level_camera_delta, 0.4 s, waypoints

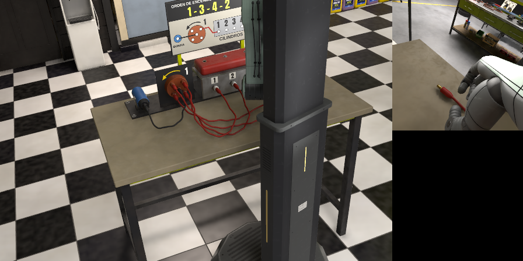R 345 986 1749, 19 97 18, 65 1 -76, 16, tips 22 32 129, 23 81 130, 8 53 89, -14 48 79. Base. Camera 1074, -5 55 83, 100 9 0

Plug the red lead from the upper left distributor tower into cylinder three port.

R545530476501525496501t500500500i500500500m500500500r500500499 B500500500
